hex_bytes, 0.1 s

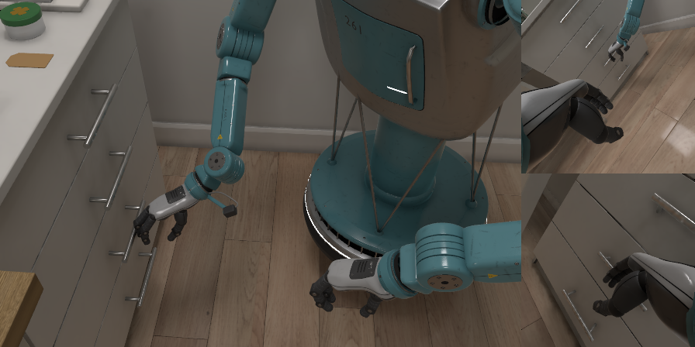R -230 904 709, -32 94 -12, -88 -34 -32, 40, tips 15 19 124, 21 74 125, 5 74 125. L 133 732 436, 0 100 0, 94 0 -34, 41, tips 15 -19 124, 21 -74 125, 4 -75 125. Camera 1227, 0 71 71, 100 1 0

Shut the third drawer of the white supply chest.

81F7CA7E98008008009238008008008008128007FB81380480080080080080080092F800800800800800800800800800
